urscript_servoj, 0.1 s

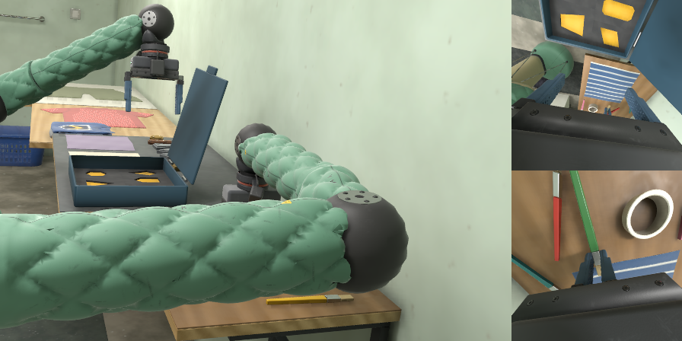R joints 95 16 -90 98 -85 90 0, 707 163 39, 0 0 -100, -99 12 0, 14. L joints 93 78 -61 109 112 -114 -56, 597 536 252, -2 -21 -98, 100 -9 0, 110. Torso joints 483. Camera 215 -846 476, 43 87 -24, 90 -41 11
servoj([1.6632, 0.2724, -1.5640, 1.7179, -1.4842, 1.5625, -0.0019]) # right
rq_move(223) # right
servoj([1.6254, 1.3599, -1.0721, 1.9010, 1.9581, -1.9845, -0.9813]) # left
rq_move(0) # left
set_torso([0.483])

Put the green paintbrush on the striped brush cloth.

servoj([1.6660, 0.1985, -1.5589, 1.6616, -1.4812, 1.5675, 0.0074]) # right
rq_move(226) # right
